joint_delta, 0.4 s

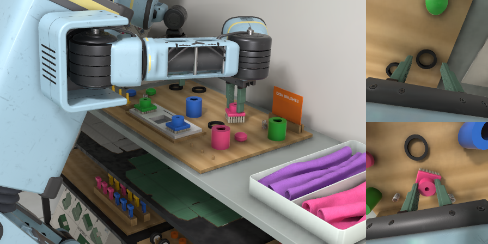R joints 115 21 -93 80 -93 86 -121, 571 -92 58, 0 0 -100, -1 100 0, 33. L joints 121 37 -103 81 93 -78 44, 591 243 44, 0 1 -100, 0 100 1, 61. Torso joints 380. Base. Camera -385 -1217 612, 52 76 -38, 82 -57 0

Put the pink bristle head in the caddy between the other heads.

R544507521604534543519492 L501500500500500499500500 B500500500
